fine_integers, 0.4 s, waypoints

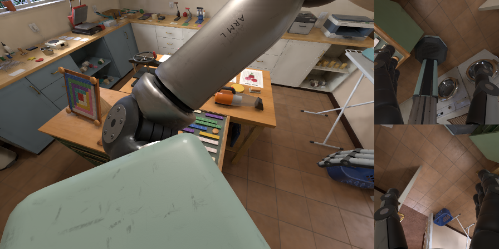R 390 -359 442, 0 0 -100, 0 100 0, 126, tips 0 -75 145, 23 74 147, 0 74 147, -23 74 147. L 483 -48 399, -1 -1 -100, 1 -100 1, 126, tips 0 76 145, 23 -74 147, 0 -74 147, -23 -74 147. Base. Head 64 52. Camera 85 66 727, 27 55 -79, 90 -44 0
39005,-35923,44216,-1,-31396,-28,12610,0,-7530,14509,2303,7363,14674,0,7363,14674,-2303,7363,14674,48323,-4829,39929,31357,185,-114,12610,0,7575,14485,2303,-7408,14653,0,-7408,14653,-2303,-7408,14653,0,0,0,11132,9060

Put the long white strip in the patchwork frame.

39009,-35882,44228,-2,-31406,-13,12610,0,-7528,14510,2303,7360,14675,0,7360,14675,-2303,7360,14675,48828,1663,35271,28451,5909,-2713,12610,0,7575,14485,2303,-7408,14653,0,-7408,14653,-2303,-7408,14653,-10,6,-2,11116,9065
